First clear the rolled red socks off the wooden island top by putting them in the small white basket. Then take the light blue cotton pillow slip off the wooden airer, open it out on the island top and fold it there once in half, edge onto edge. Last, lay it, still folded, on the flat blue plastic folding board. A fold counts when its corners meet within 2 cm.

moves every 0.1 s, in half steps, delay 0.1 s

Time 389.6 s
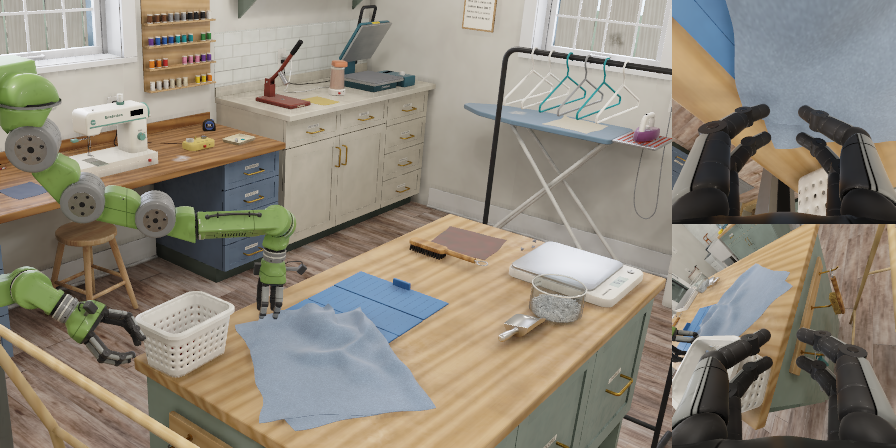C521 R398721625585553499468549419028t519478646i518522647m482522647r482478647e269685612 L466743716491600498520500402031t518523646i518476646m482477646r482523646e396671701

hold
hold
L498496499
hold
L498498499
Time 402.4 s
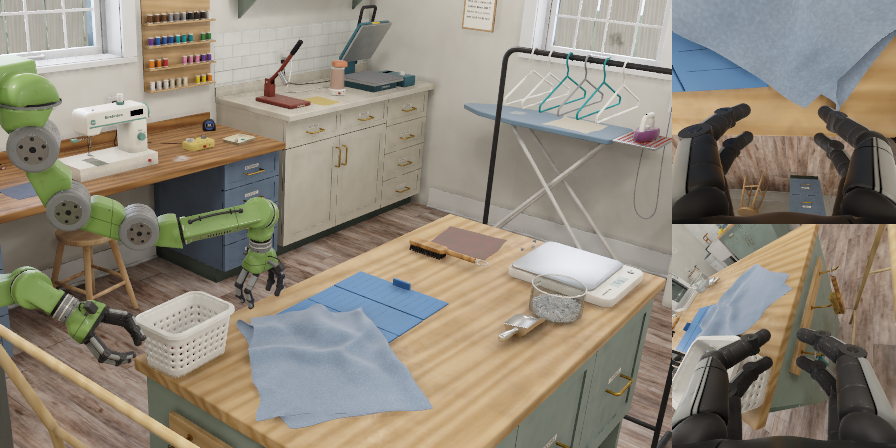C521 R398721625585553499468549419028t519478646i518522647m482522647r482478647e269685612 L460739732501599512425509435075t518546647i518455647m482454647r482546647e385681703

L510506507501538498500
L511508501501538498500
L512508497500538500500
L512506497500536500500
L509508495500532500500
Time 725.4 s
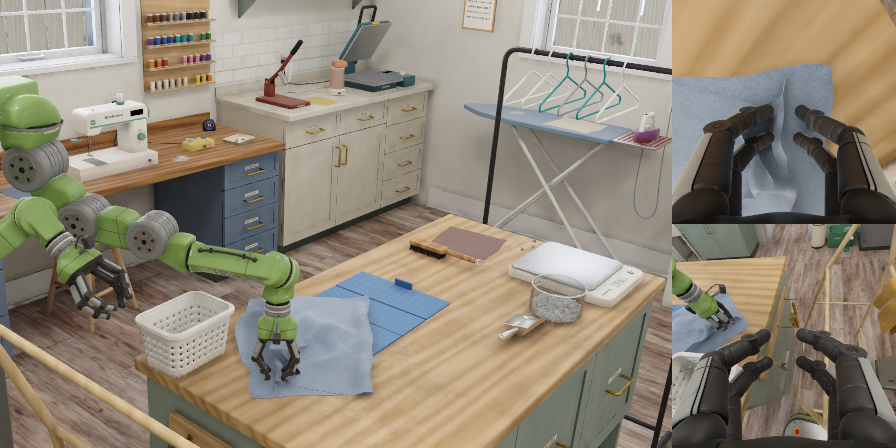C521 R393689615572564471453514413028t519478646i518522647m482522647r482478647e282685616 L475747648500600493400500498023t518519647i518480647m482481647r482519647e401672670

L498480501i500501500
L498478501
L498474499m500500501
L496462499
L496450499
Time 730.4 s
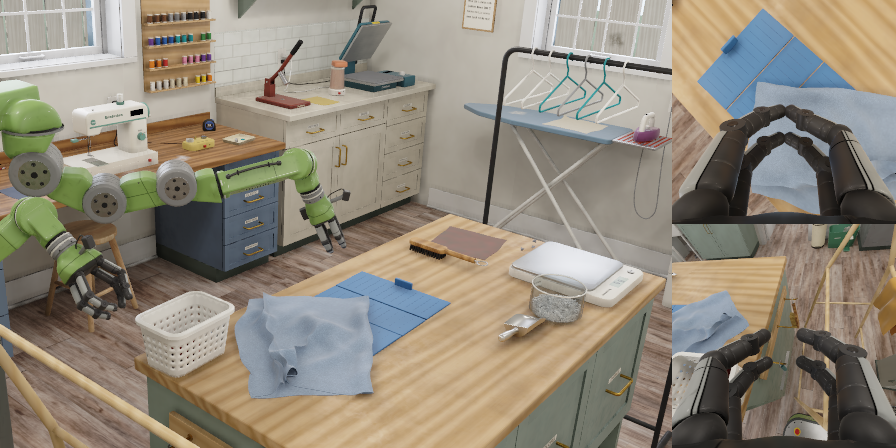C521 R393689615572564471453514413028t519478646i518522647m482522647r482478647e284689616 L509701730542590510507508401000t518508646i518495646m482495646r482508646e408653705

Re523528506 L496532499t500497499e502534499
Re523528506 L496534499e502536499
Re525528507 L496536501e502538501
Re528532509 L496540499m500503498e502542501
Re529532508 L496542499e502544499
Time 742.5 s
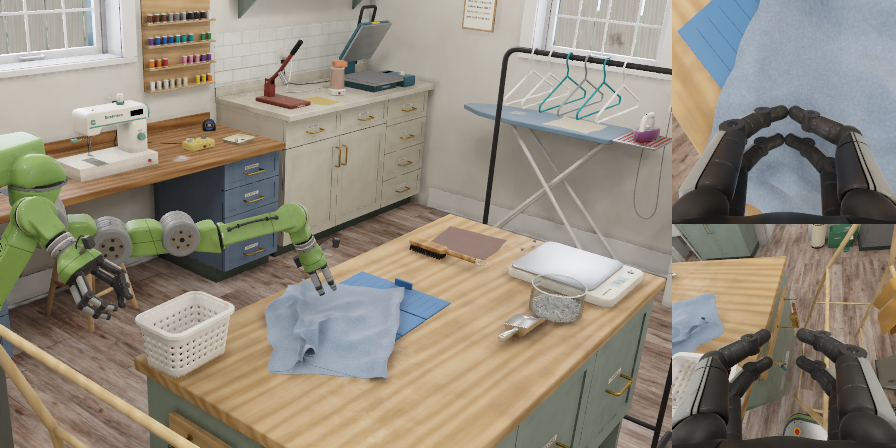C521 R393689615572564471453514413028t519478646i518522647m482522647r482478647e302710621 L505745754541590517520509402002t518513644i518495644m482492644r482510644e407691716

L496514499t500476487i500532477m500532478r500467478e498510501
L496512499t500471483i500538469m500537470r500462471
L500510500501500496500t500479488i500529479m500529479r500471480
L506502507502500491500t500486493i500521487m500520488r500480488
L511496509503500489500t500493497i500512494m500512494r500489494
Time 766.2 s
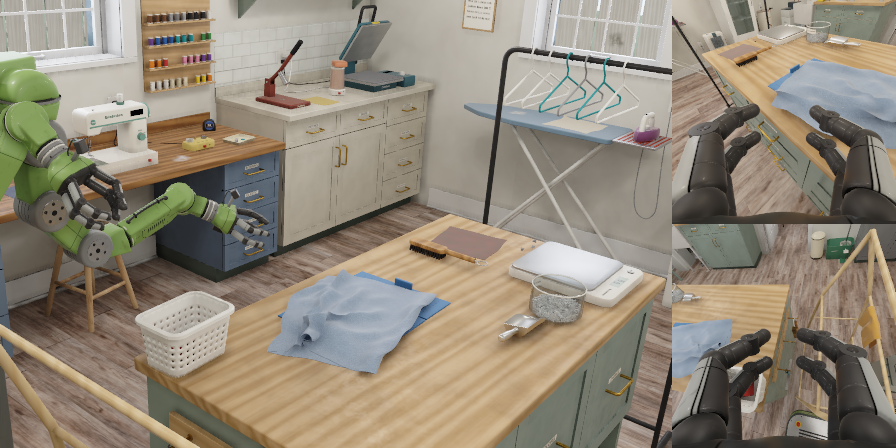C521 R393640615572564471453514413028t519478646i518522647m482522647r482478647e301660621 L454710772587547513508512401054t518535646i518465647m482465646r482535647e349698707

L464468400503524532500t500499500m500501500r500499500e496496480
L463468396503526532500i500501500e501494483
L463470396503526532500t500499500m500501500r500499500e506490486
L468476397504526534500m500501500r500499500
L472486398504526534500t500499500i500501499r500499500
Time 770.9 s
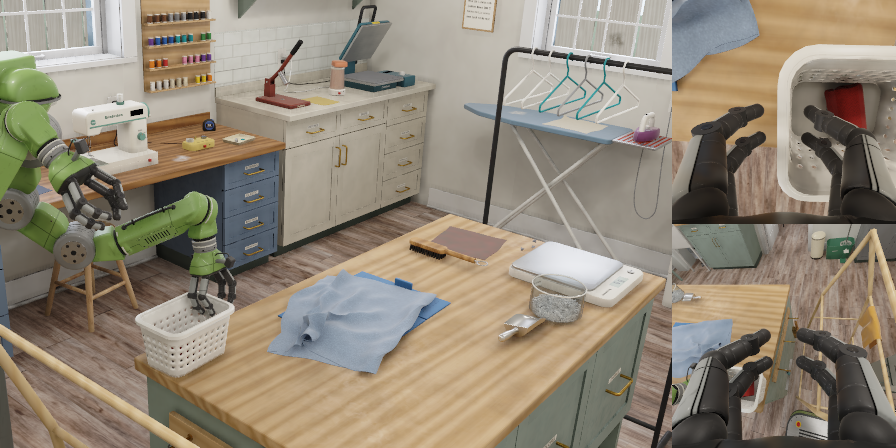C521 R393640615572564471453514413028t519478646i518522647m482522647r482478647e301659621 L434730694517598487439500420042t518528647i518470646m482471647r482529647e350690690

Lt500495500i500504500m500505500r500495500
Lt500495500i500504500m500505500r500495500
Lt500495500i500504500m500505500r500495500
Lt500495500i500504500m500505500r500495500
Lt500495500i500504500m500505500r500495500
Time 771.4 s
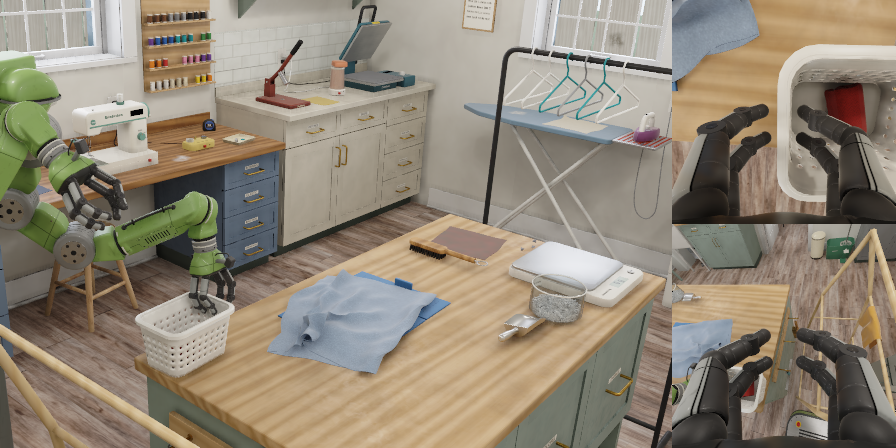C521 R393640615572564471453514413028t519478646i518522647m482522647r482478647e301659621 L434730694517598487439500420028t518520647i518476646m482479647r482521647e350690690

Lt500495500i500504500m500505500r500495500
Lt500495500i500504500m500505500r500495500
Lt500495500i500504500m500505500r500495500
Lt500495500i500504500m500505500r500495500
Lt500495500i500504500m500505500r500495500
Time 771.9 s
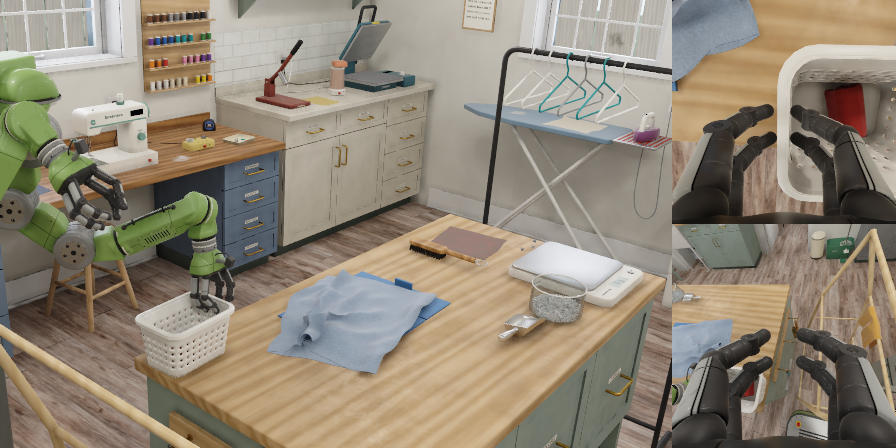C521 R393640615572564471453514413028t519478646i518522647m482522647r482478647e301659621 L434730694517598487439500420015t518513647i518482646m482486647r482515647e350690690

Lt500501500i500504500m500505500r500494500
Li500504500m500505500r500494500
Li500504501m500505500r500494500
Li500504500m500505500r500500499
Li500505500m500501500r500501499
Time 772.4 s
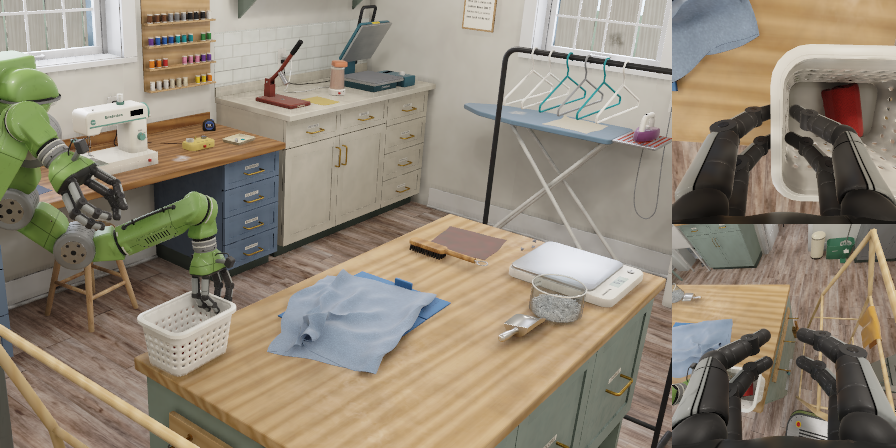C521 R393640615572564471453514413028t519478646i518522647m482522647r482478647e301659621 L434730694517598487439500420010t518513647i518487647m482492647r482508648e350690690

L498500501i500506500
Li500505500
Li500505500
Lt500494498i500508496m500510496r500491497
Lt500487495i500516491m500519491r500482492
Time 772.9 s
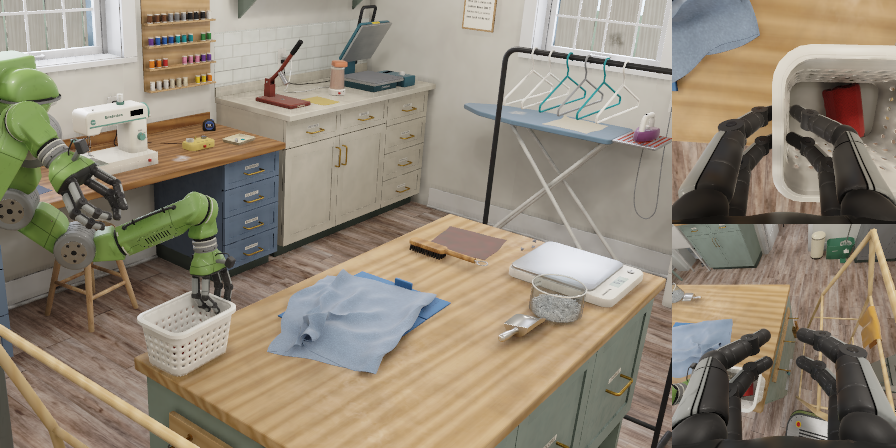C521 R393640615572564471453514413028t519478646i518522647m482522647r482478647e301659621 L434730694517598487440500420004t518513647i518493647m482492647r482510647e350690690

Lt500483492i500523486m500525486r500475487
Li500521488r500476487
Lt500487493
hold
hold
L498496499500498500500
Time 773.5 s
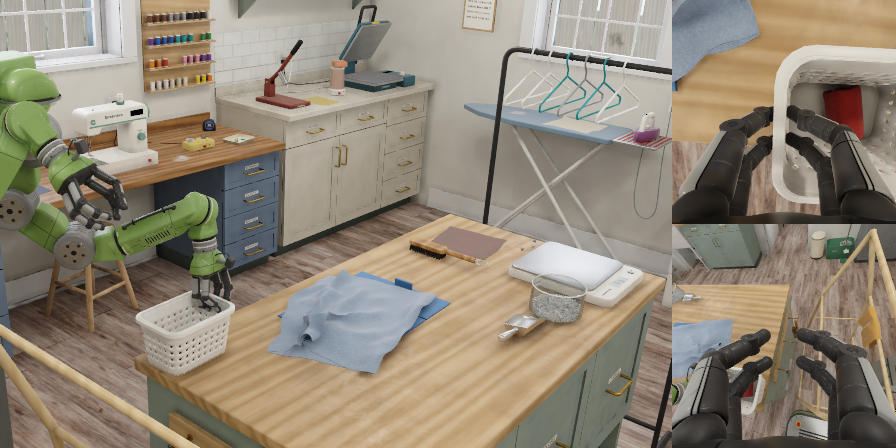C521 R393640615572564471453514413028t519478646i518522647m482522647r482478647e301659621 L434730694517598487439500420000t518508645i518495645m482495646r482508646e350690690

L498498501500492500500
L498498501500488500500
L499498502500484500500
L501496502499484498500
L501496502499484498500
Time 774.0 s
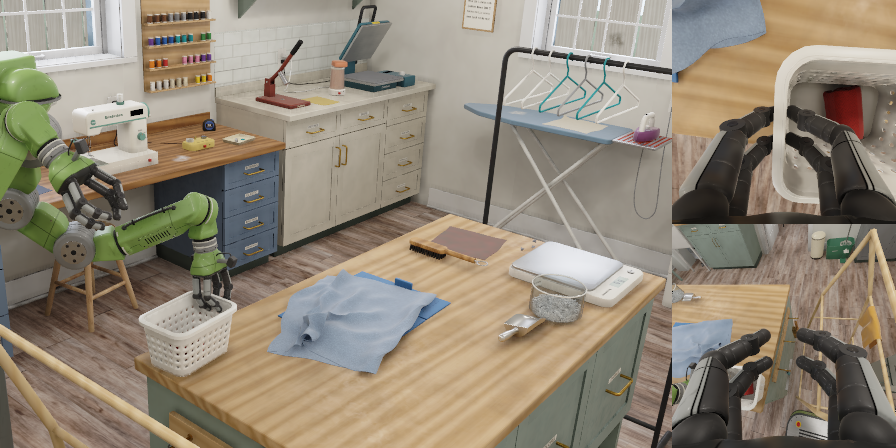C521 R393640615572564471453514413028t519478646i518522647m482522647r482478647e301659621 L434730695518598489448500414000t518509645i518495645m482495646r482508646e350690690

L499496502502484499500
L499498502502482499500
L498498501500482500500
L499498502500484500500
L499496502499484498500
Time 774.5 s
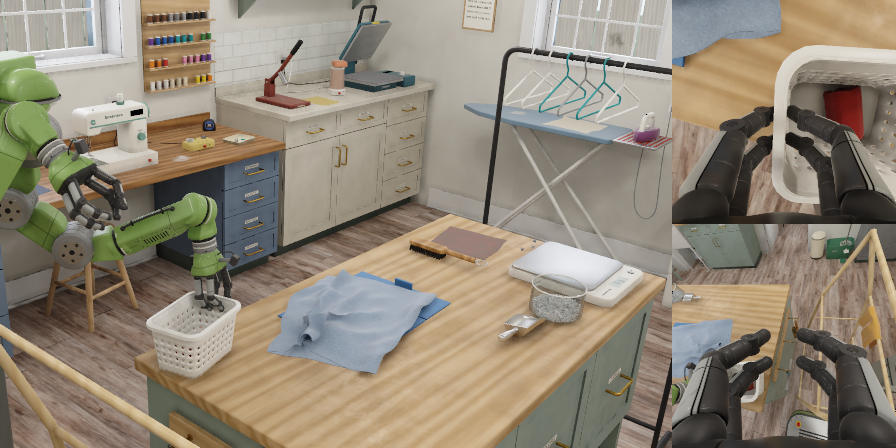C521 R393640615572564471453514413028t519478646i518522647m482522647r482478647e301659621 L435730695519598492461500408000t518509645i518495645m482495646r482508646e349689690

L501496502499484498500
L501496502500486500500
L498498501500490500500
L498498501500494500500
hold
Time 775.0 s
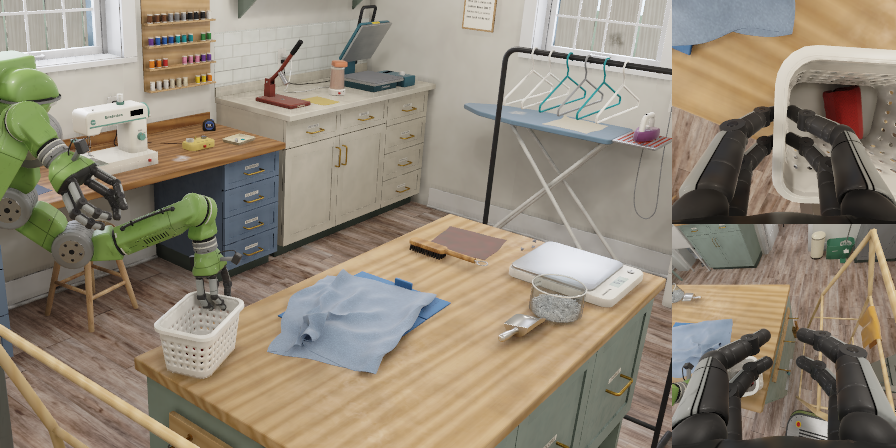C521 R393640615572564471453514413028t519478646i518522647m482522647r482478647e301659621 L435730696520598494471500404000t518509645i518495645m482495646r482508646e349689690

hold
L496498499
Lt500490495i500515492m500518490r500482491
Lt500497498i500505497m500507497r500494497
Lt500501500i500499500m500499500r500501500
Lt500501500i500499500m500499500r500501500
Lt500502500i500498500m500498500r500501500
Lt500502500i500498500m500498500r500502500
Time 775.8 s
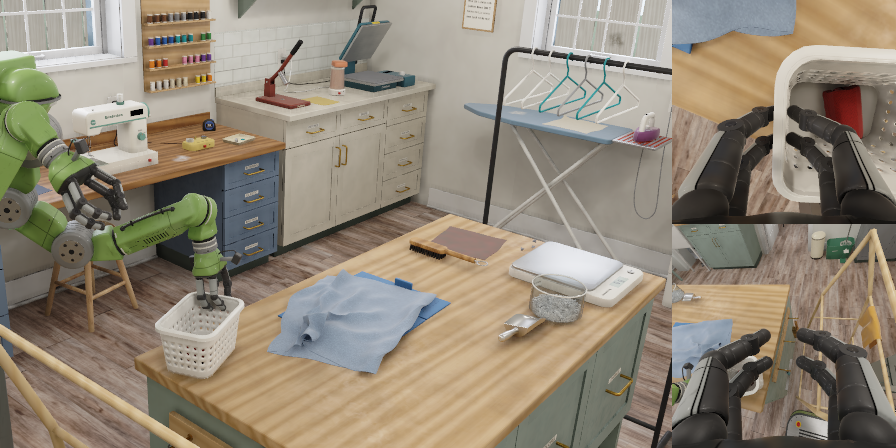C521 R393640615572564471453514413028t519478646i518522647m482522647r482478647e301659621 L435730696520598494471500404002t518511645i518493646m482493647r482511646e349689690

Lt500506500i500493500m500493500r500506500
Lt500512501i500486500m500485500r500511500
Lt500517501i500481501m500481500r500516500
Lt500518501i500480501m500480500r500518500
Lt500511500
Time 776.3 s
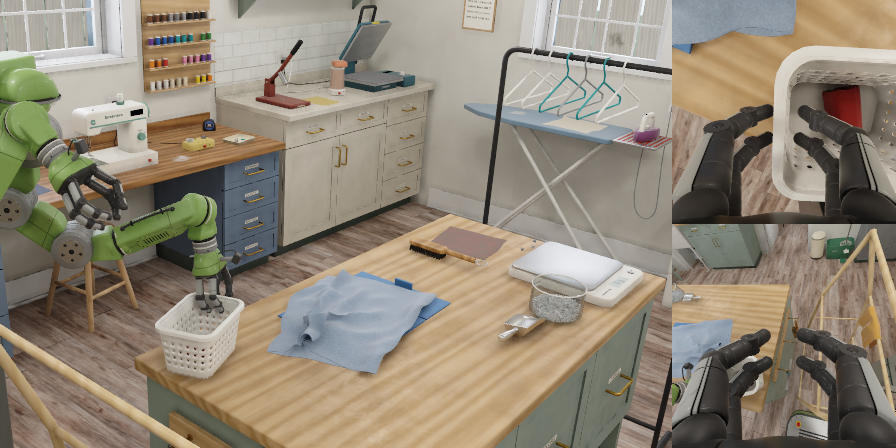C521 R393640615572564471453514413028t519478646i518522647m482522647r482478647e301659621 L435729696520598494471500404037t518528647i518475647m482475647r482525647e349689690

hold
hold
hold
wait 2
L498482501
L498464501e509494502
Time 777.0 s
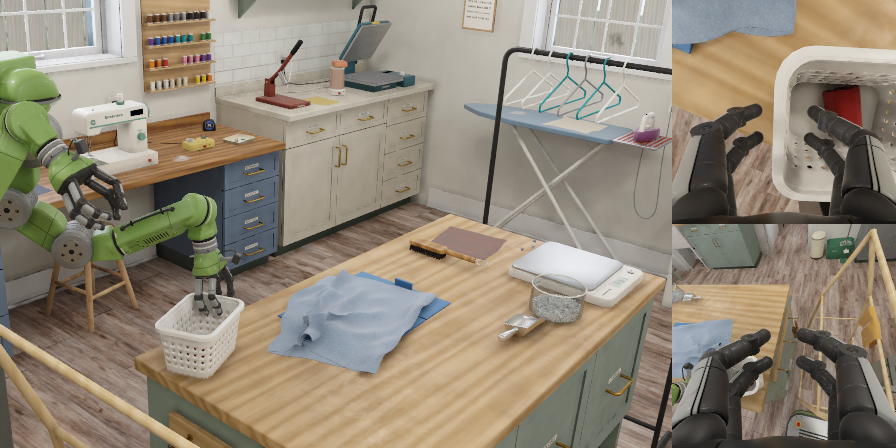C521 R393640615572564471453514413028t519478646i518522647m482522647r482478647e301659621 L435729696520598494471500404050t518533646i518468647m482467647r482533646e349689690

L496446499
L498436499
L502430501
L509432503
L526434511
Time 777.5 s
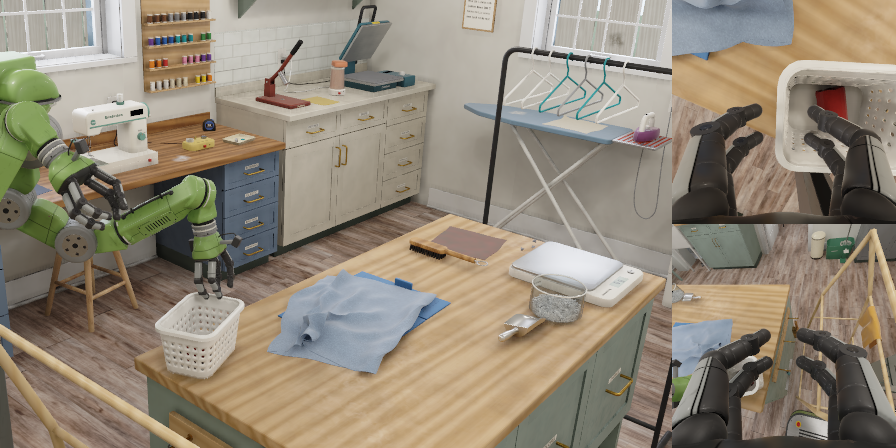C521 R393640615572564471453514413028t519478646i518522647m482522647r482478647e301660621 L436715696520598494471500404050t518533646i518468647m482467647r482533646e354682690

L547434517
L559434524
L561436524
L552442520
L537456514e543470510
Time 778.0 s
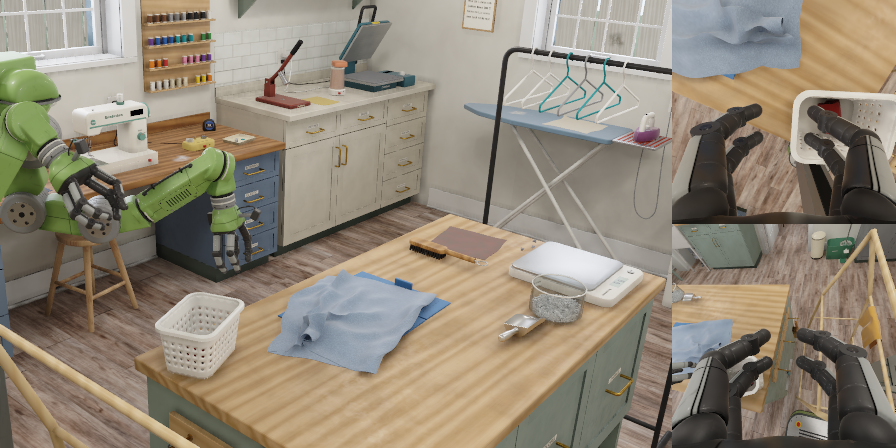C521 R394640615572564471453514413028t519478646i518522647m482522647r482478647e301660621 L449699701519598494471500404050t518533646i518468647m482467647r482533646e370669694

L519472507e525488507
Le509500503
hold
hold
hold
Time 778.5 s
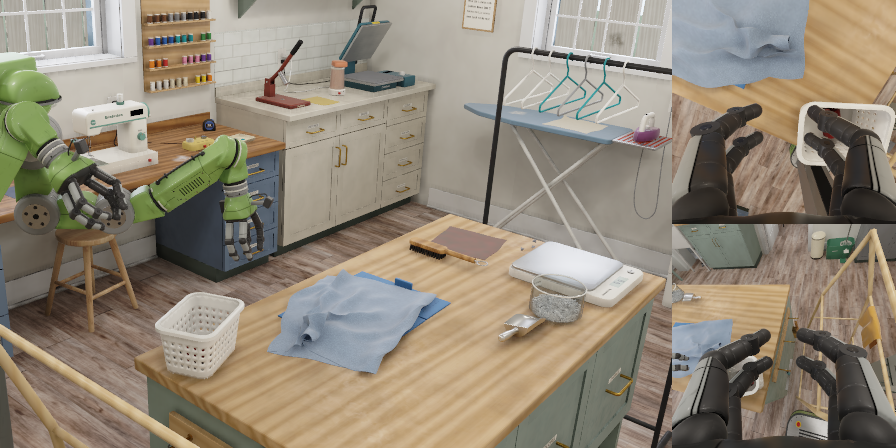C521 R393640615572564472453514413028t519478646i518522647m482522647r482478647e301660621 L453694702520598494471500404050t518533646i518468647m482467647r482533646e373668694

hold
hold
hold
hold
hold
hold
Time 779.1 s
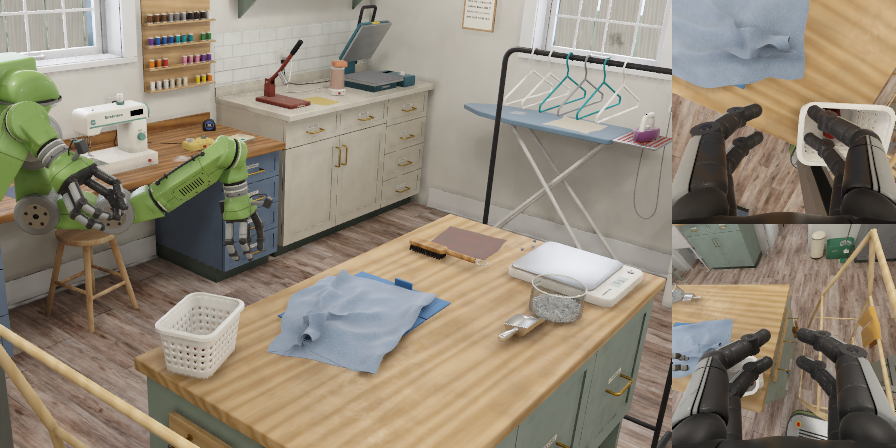C521 R393640615572564471453514413028t519478646i518522647m482522647r482478647e301660621 L454694702520598494471500404050t518533646i518468647m482467647r482533646e373668694

hold
hold
hold
hold
hold
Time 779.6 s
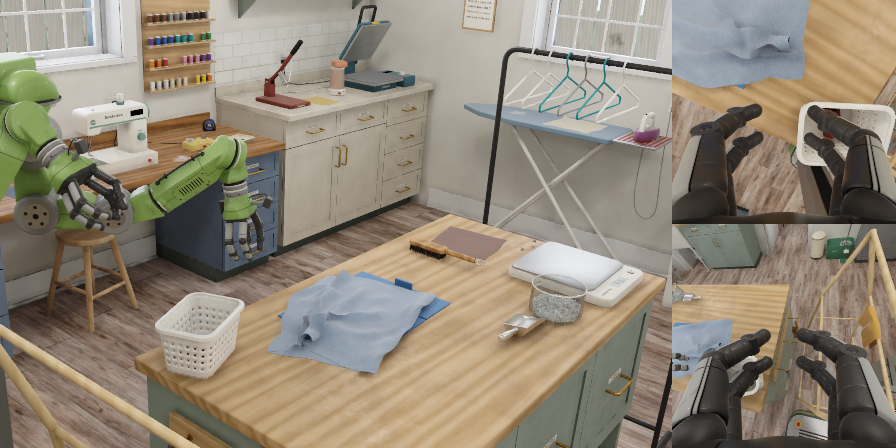C521 R393640615572564471453514413028t519478646i518522647m482522647r482478647e302660621 L453694702520598494471500404050t518533646i518468647m482467647r482533646e373668694

done
